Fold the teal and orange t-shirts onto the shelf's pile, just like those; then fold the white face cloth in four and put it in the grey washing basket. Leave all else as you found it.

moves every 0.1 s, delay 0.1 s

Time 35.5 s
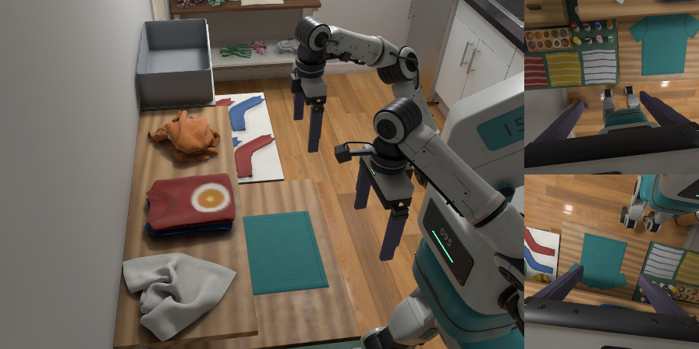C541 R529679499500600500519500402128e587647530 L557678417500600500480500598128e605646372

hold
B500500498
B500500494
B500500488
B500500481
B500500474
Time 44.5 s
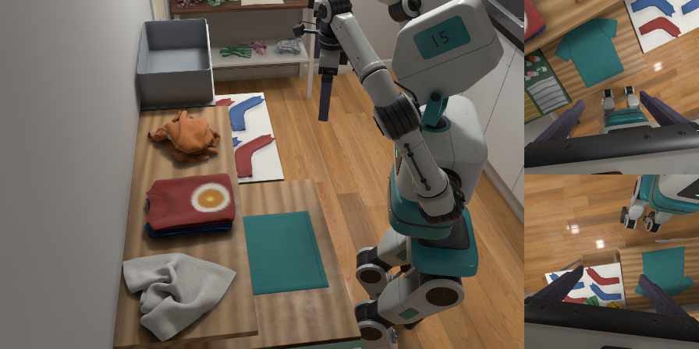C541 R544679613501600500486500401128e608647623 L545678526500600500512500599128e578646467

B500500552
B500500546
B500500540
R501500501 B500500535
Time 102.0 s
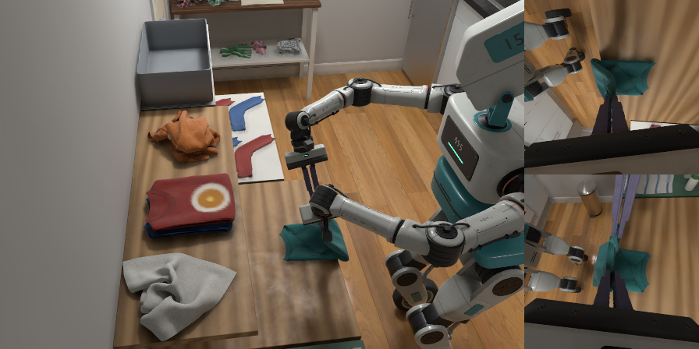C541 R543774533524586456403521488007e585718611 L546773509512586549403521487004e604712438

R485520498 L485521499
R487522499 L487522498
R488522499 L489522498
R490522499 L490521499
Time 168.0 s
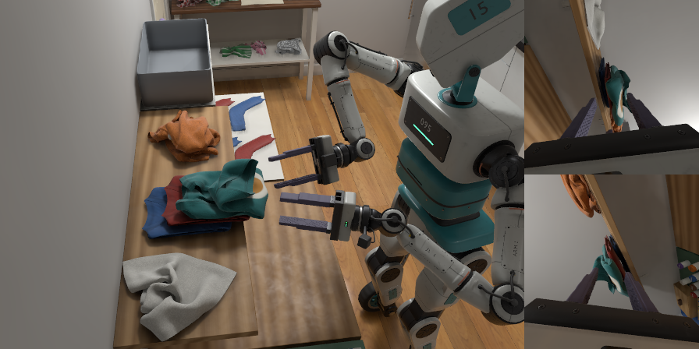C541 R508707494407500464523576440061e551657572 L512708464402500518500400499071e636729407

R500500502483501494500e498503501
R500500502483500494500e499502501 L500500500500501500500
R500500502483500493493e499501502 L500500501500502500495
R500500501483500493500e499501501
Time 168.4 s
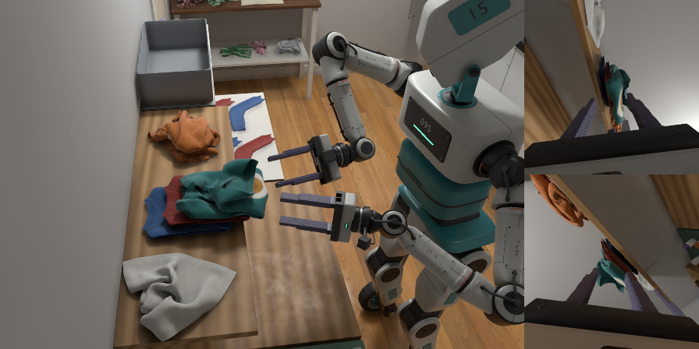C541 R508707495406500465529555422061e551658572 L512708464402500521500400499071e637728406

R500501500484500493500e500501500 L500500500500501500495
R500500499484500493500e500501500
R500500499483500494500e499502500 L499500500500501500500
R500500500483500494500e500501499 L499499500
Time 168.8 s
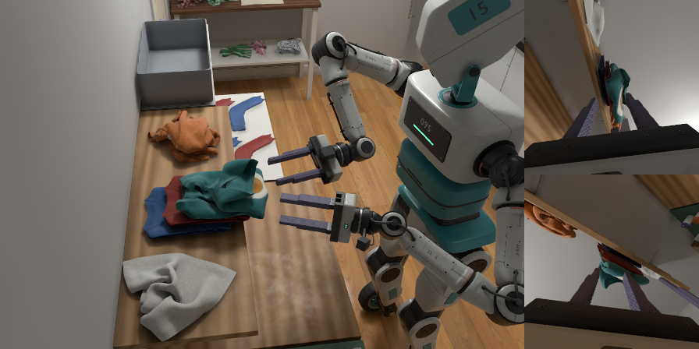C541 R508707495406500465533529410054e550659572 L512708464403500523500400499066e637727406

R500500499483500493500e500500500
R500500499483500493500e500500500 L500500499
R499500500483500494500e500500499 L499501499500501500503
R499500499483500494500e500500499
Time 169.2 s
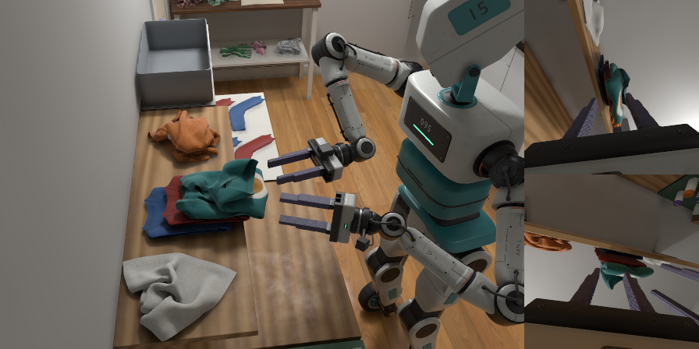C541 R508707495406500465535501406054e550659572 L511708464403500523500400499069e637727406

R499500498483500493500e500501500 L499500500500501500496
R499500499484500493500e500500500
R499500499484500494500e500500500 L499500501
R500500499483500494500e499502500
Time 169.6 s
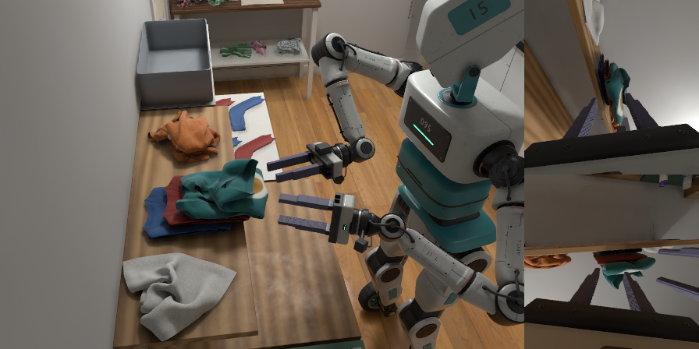C541 R507707494406500465534473410054e550659572 L511708464403500524500400499065e637726405

R500501498483500493500e499502500 L499500500500501500500
R499500499483500493500e500499500 L499499500
R499500499483500494500e501499499 L499500500
R499500499483500494500e500500499 L499500501
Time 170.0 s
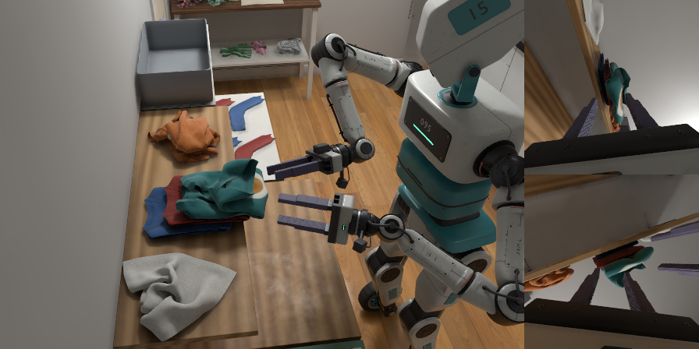C541 R507707493406500465529447420054e550659572 L511708464403500525500400499065e637726405

R500500499483500493500e500500500
R500500499483500493500e500500500 L499500500
R499500499483500494500e500500500
R498500498483500494500e500500499 L499500500
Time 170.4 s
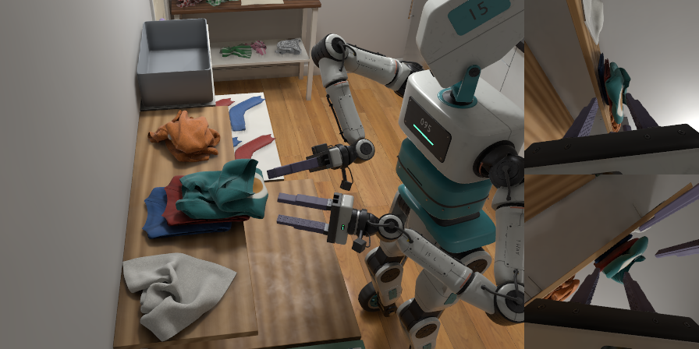C541 R507707493406500465523425438054e550659572 L510708464403500525500400499065e636726405

R499501498484500494500e500501498
R499501499484500493500e500501500 L498500500
R499501499483500493500e500500500
R498500498483500494500e500500499 L499500500
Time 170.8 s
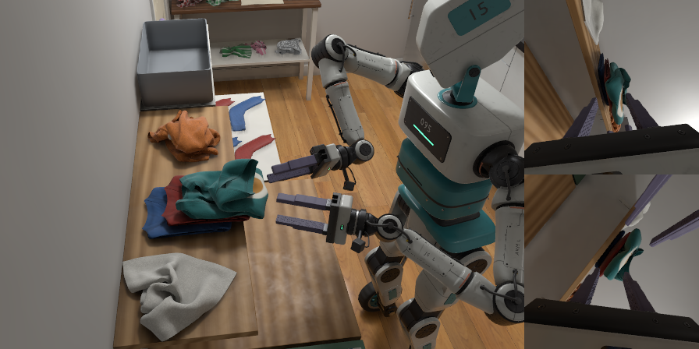C541 R506707492406501465514410460054e550660571 L509708464403500525500400499065e636726406

R499501498483499494500e500501499 L499500500
R500501498483500493500e500500499
R499500499483500493500e500500499 L499500501
R499500498483500494500e500501498 L499500501
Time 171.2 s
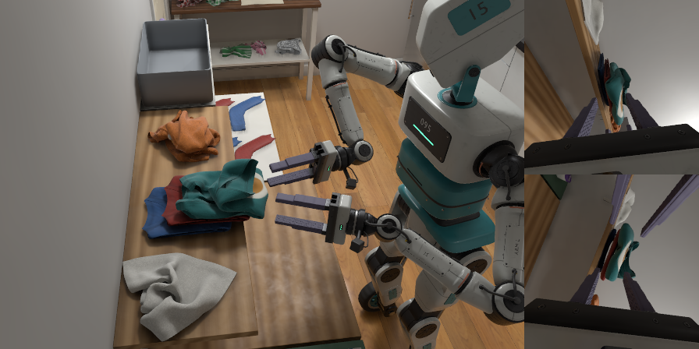C541 R506707492407501465505401485054e550660571 L509708464403500525500400499065e635726406

R499501498485500494500e500501499 L498500500
R497501498491500496500 L496500500
R494500499e501498500 L495500500
R491501499e502496499 L491500500
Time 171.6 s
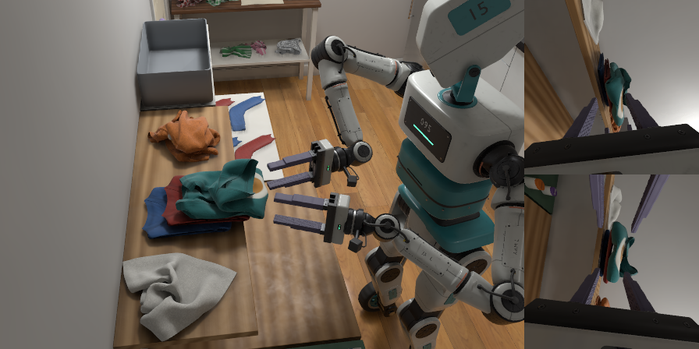C541 R504707491406501465499400500054e550660571 L507708464403500525500400499065e634726406

R488500498e502497499 L488499499
R485500497e502497499 L487500499
R484500497e502497498 L486501499
R485500497e502496498 L486500498
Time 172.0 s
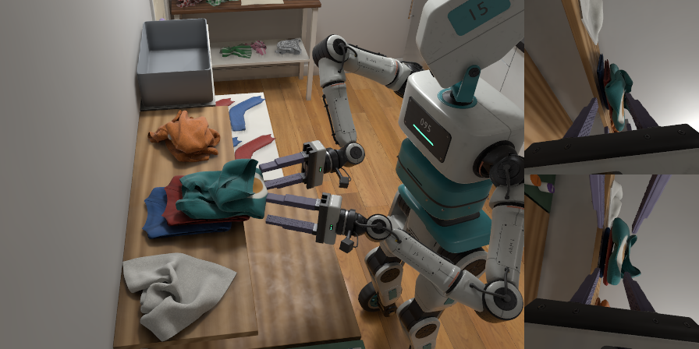C541 R498707490406501465499400500054e551659570 L502708464403500525500400499065e629726408

R487500498e501498499 L487500498
R491500499e501499500 L490500499
R493501500e501499500 L494500499
Re501499498 L497500499
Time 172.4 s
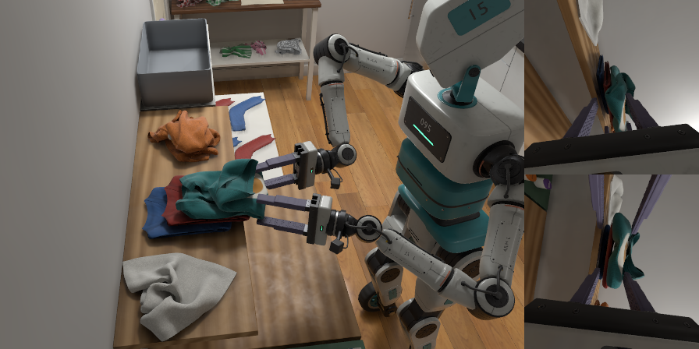C541 R493708489406501465499400500054e551658569 L497708463403500525500400499065e626725409

hold
hold
R500500500
hold
R500500500500500500478 L500500500500500500468
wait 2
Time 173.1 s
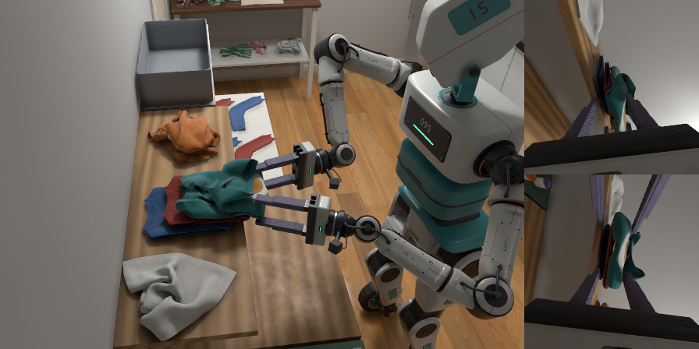C541 R493707489407501465499400500054e552658569 L497708463403500525500400499065e626725409

hold
hold
hold
hold
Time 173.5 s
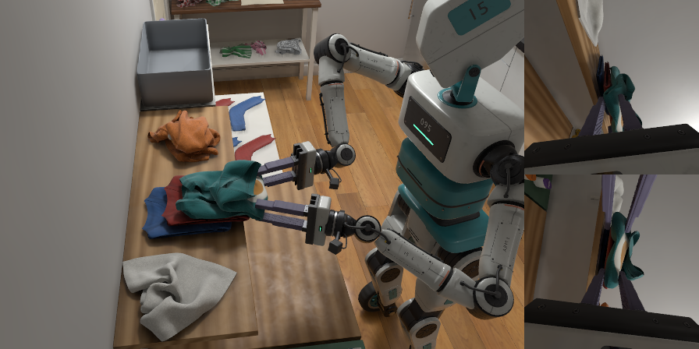C541 R493707489407501465499400500032e552658569 L497708463403500525500400499033e626725409

hold
hold
hold
hold
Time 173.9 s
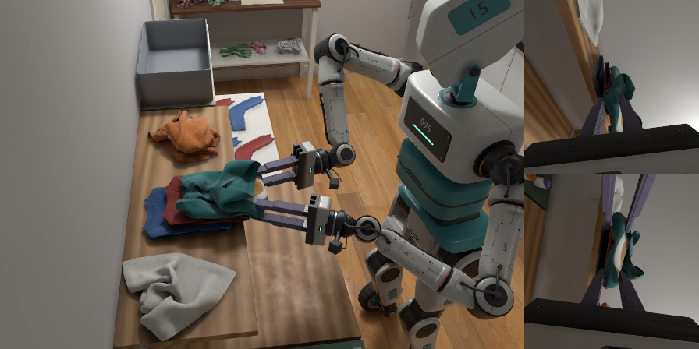C541 R493708489407501465499400500032e552658569 L497708463403500525500400499033e626725409

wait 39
R500500500500500500490 L500500500500500500490
R500500500500500500490 L500500500500500500490
R500500500500500500490 L500500500500500500490
hold
R500500500500500500490
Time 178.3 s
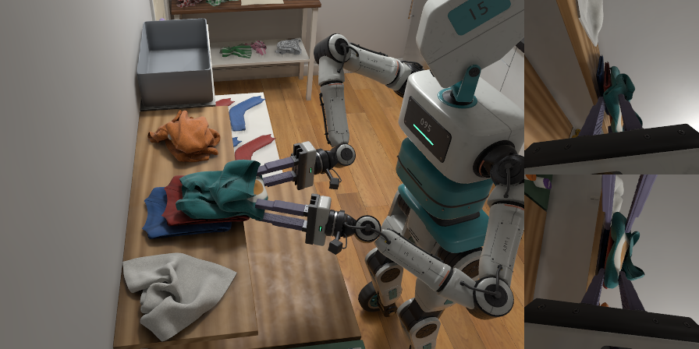C541 R493707489407501465499400500022e552658569 L497708463403500525500400499025e626725409

L500500500500500500492
R500500500500500500497
hold
R499500500500500500493 L500500500500500500493
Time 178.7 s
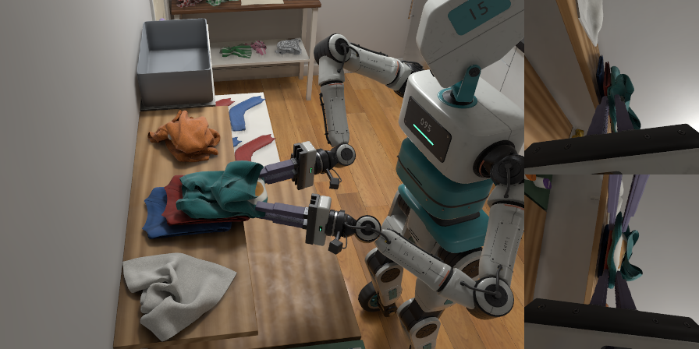C541 R493707489407500465499400500015e552658569 L497708464403500525500400499015e626725409

R499500500500500500493 L500500500500500500493
hold
hold
hold
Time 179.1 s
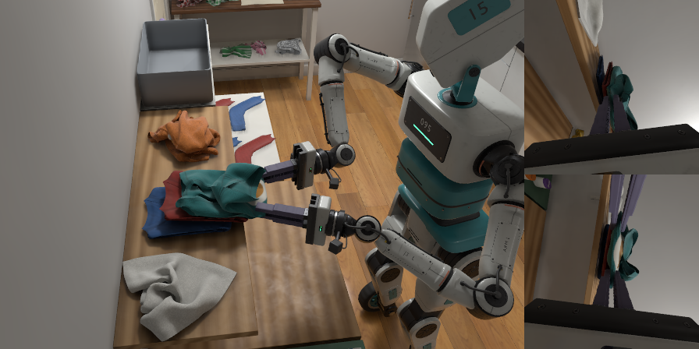C541 R493707489407500464499400500009e552658569 L497708463403500525500400499009e626725409

hold
hold
hold
hold
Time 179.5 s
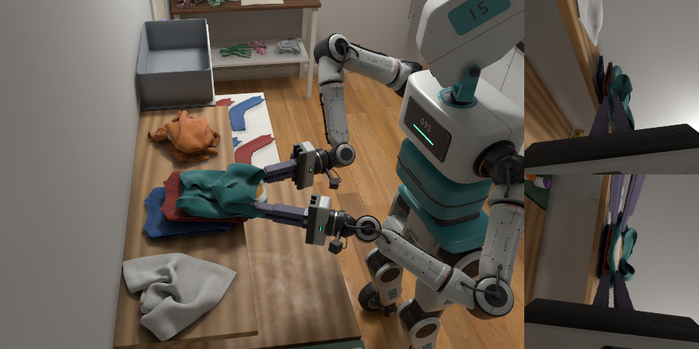C541 R493707489407500464499400500009e552658569 L497708464403500525500400499009e626725409

hold
hold
hold
hold
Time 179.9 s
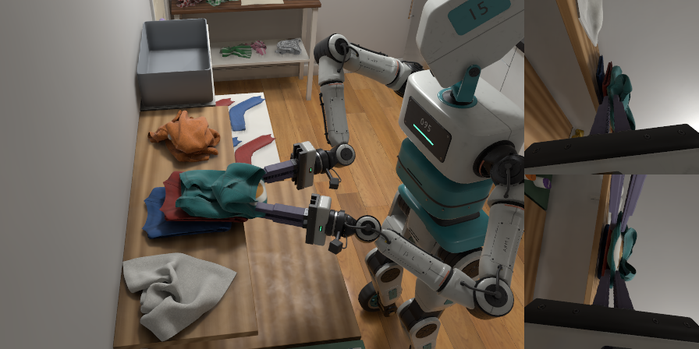C541 R493707489407500464499400500009e552658569 L497708464403500525500400499009e626725409

hold
hold
hold
hold
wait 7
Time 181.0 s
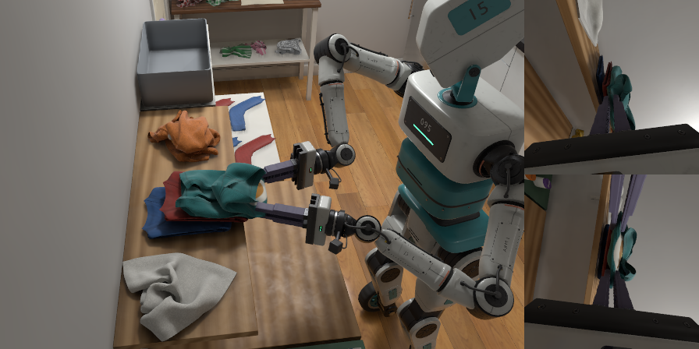C541 R493707489407500464499400500009e552658569 L497708464403500525500400499009e626725409

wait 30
L499500500
R499501500 L498501500
R497502499499500500500 L496501500
R495502498e502499495 L495501499
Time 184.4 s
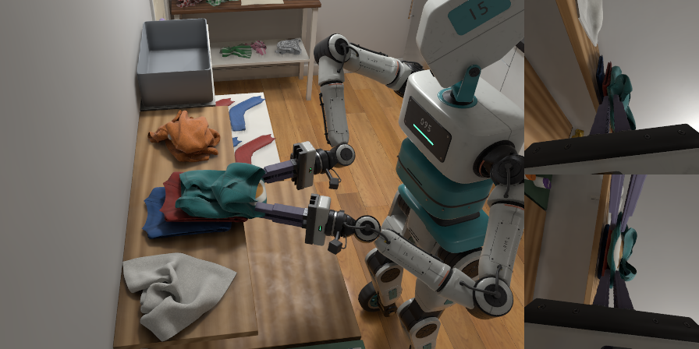C541 R492708489406500465500400501009e551658569 L496708463403500525500400499009e625725409

R495502498e503497495 L495501498
R495501498e501499498 L495500498
R495501498e500500499 L495500498
R494501498e500500499 L494500498
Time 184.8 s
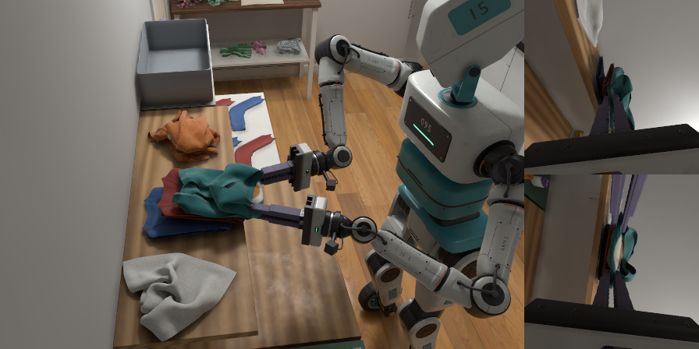C541 R490708488407500465500400501009e552658567 L494708463403500525500400499009e624725410

R495501498e500501499 L494500497
R495500498e500501499 L495500497
R495500497e500501499 L495501497
R495500497e500501499 L495501497
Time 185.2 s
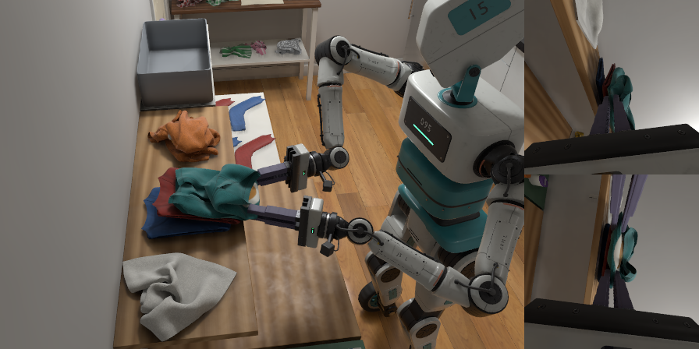C541 R488708487406500465500400501009e552658567 L492708462403500525500400499009e623724410

R495501497e500501499 L495501496
R494500497 L495500496
R494500496 L495500497
R496501497 L496501498
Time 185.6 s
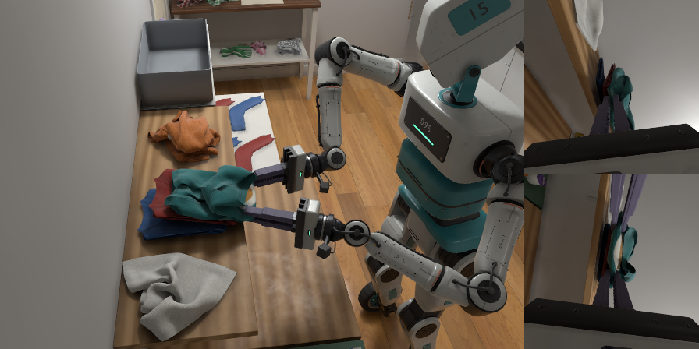C541 R485708486406500465500400501009e552659566 L489708460403500525500400499009e622723410

R497501498 L497501498
R498501498 L497500498
hold
hold
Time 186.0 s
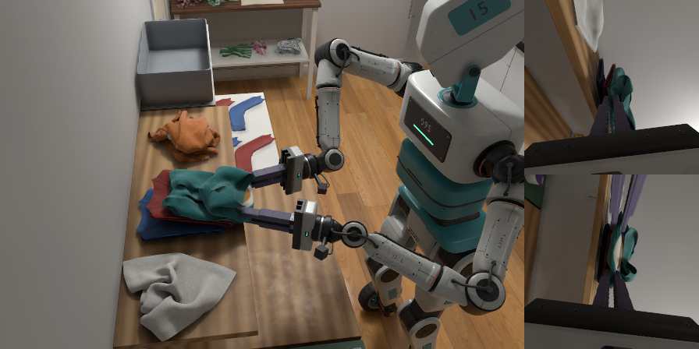C541 R485708485406500465500400501009e552659566 L488708459403500525500400499009e621722410

hold
hold
hold
hold
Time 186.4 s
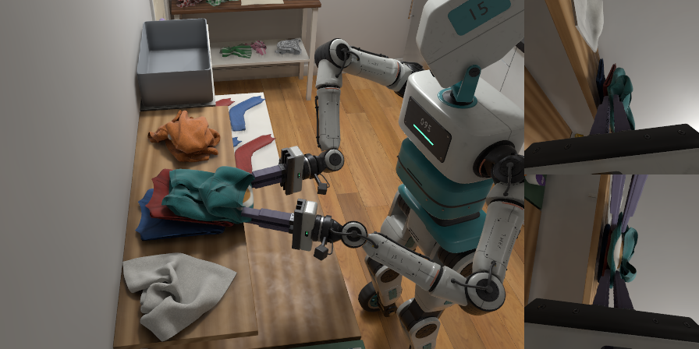C541 R485708485406500465500400501009e552659566 L488708459403500525500400499009e621722410

hold
hold
hold
hold
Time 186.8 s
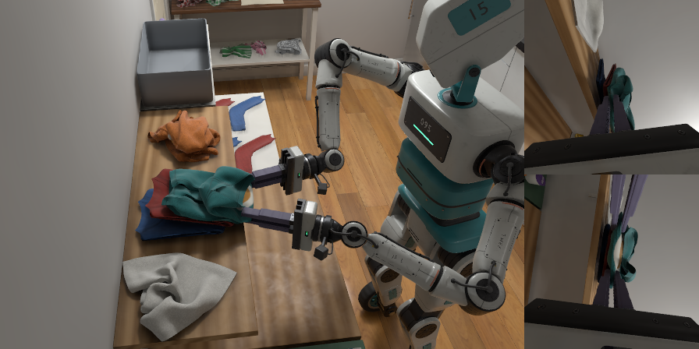C541 R485708485407500465500400501009e552659566 L488708459403500525500400499009e621722410

hold
R499500500 L500500500
R499499500
L500499500
R500498500 L499498500
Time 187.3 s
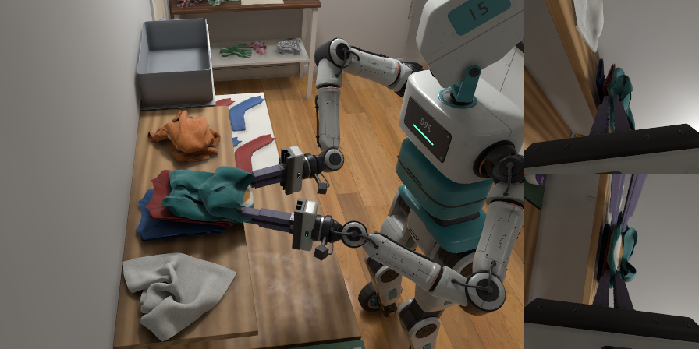C541 R485708485407500464500400501009e552659566 L489708459403500525500400499009e621722410

R500497500 L499498500
R499497499 L500498500500499500500
R500497499 L500498500
R500497499 L500497500
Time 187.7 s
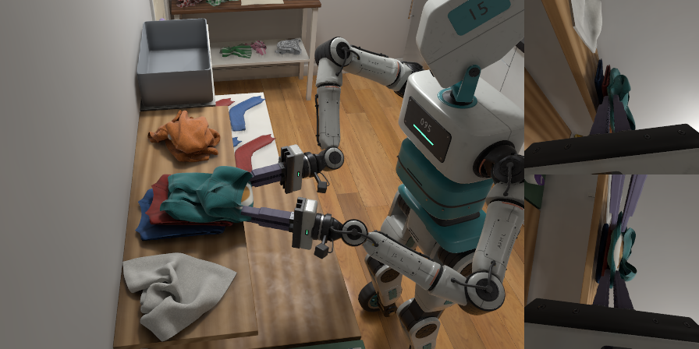C541 R485706485406500465500400501009e552658566 L488707459403500524500400499009e621722410

R499497500 L499497500
R499497500 L499497500
R500497500 L500496500
R500496500 L500496500
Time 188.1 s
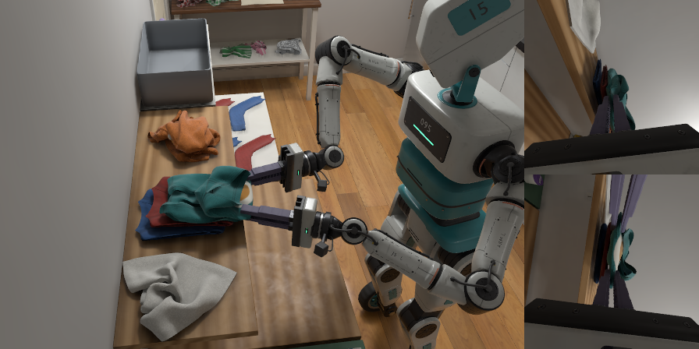C541 R484705485407500465499400501009e552658567 L488706459403500524500400499009e620721410

R500496500 L500496500
R500496500 L500496500
R500496500 L500496500
R500496500 L500497500
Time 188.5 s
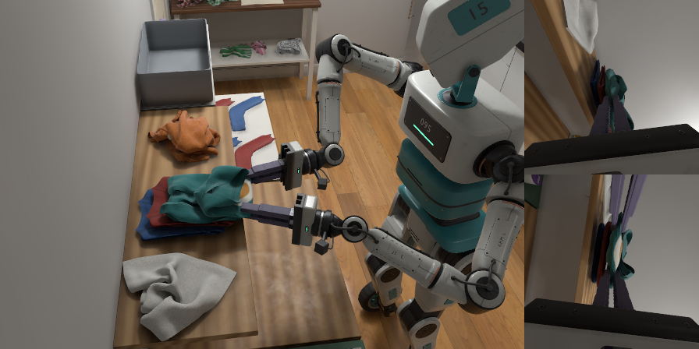C541 R484703485407500464499400501009e553657567 L488704459403500524500400499009e620720409

R500497500 L500498500
R500498500 L500498500
hold
hold
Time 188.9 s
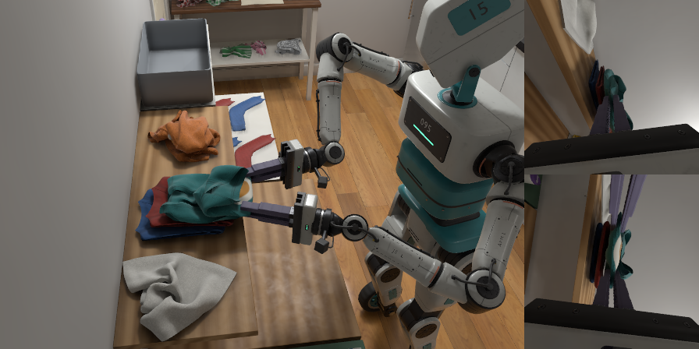C541 R485702485407500464499400501009e553656568 L488703459403500524500400499009e620719409

hold
hold
hold
R499498499500499499500 L499498500500500499500
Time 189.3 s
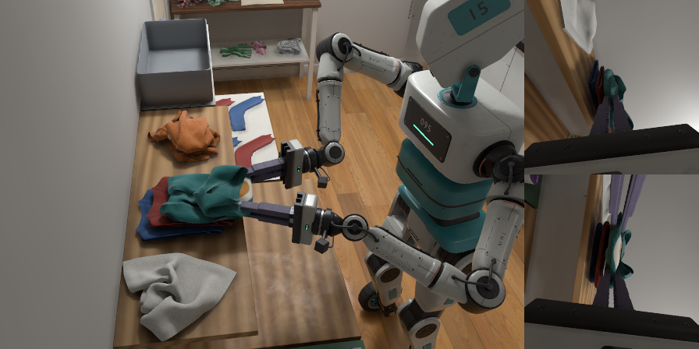C541 R484702485407501464499400501009e553656568 L488703459403500524500400499009e620719409

R498494499500499497500 L497495500500500497500
R496490499501500495500 L495490500501500495500
R494488499501500494500 L495486499501501493500
R494485500501500493500 L495484497501501492500e493462494
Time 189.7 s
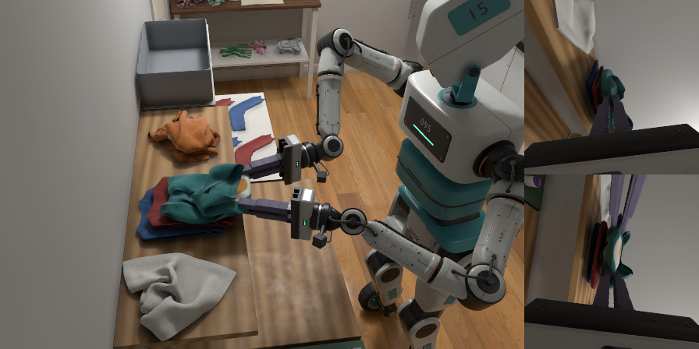C541 R483699484407507464493400500009e554653571 L486699459403507525493400499009e617711408

R494484500501500492500 L494483497501500492500e492462497
R494483499501500491500 L494483498501500491500
R493483500501500492500e509485507 L495483499501500491500
R493482500501500493500 L494483499501500493500
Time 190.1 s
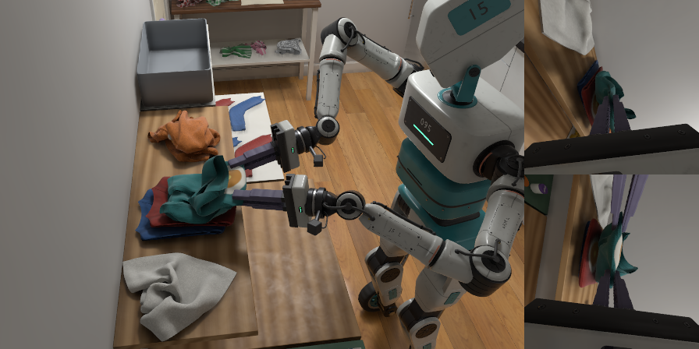C541 R480691484409519464480402499009e557646574 L483691458405519525480402497009e614695407

R493482499501500494500 L493482499501500494500
R492483499501500494500 L492482499501500494500
R491483500501500494500 L492482499501500494500
R492482500501500494500 L493483500501500494500
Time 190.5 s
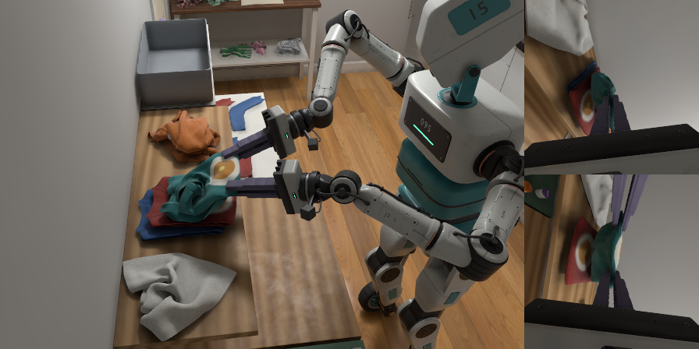C541 R476683484411530465470405497009e560643576 L480683458408528526470405495009e609687411

R492481500501500494500 L493482500501500494500
R493481500501500495500 L493482499500500495500
R494481500501500495500 L493482500500499495500
R496481500501500494500 L495482500501499494500
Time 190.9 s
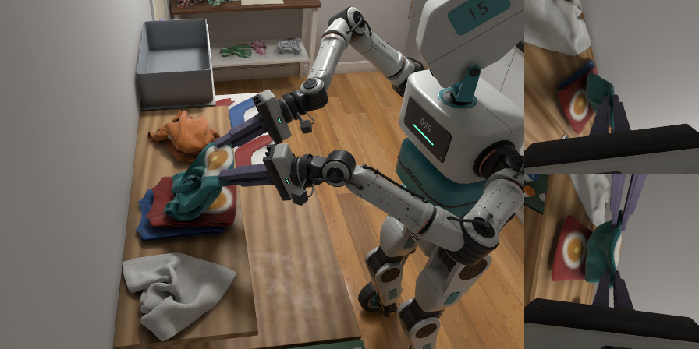C541 R473675484414537465462407496009e561641576 L477676458410535526462407495009e604680416

R497482501500500494500 L496481500501500494500
R498482501500500496500 L497480500501500496500e492482513
R497481501501500497500 L498481500501500496500
R498480501501500497500 L498480499500499496500
